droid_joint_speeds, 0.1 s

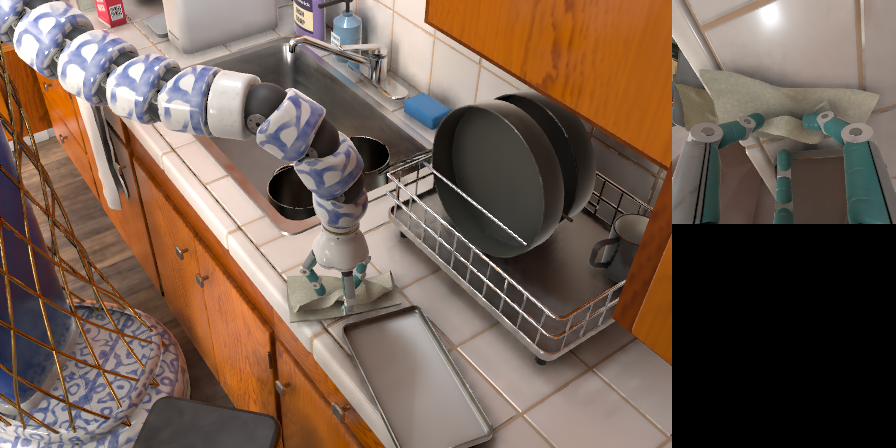R joints -37 13 27 9 39 -30 0, 790 -244 35, 0 0 -100, 100 -6 0, 50, tips 0 -34 146, 29 16 146, -29 17 147. Torso joints 871. Camera 949 -1081 964, -14 73 -67, 98 19 0

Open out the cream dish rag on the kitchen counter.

[0.01, 0.00, 0.00, 0.00, 0.00, -0.01, -0.01, 0.58, 0.000, 0.000, 0.000, 0.000, 0.000, 0.000, 0.000, 0.000, 0.000, 0.000]
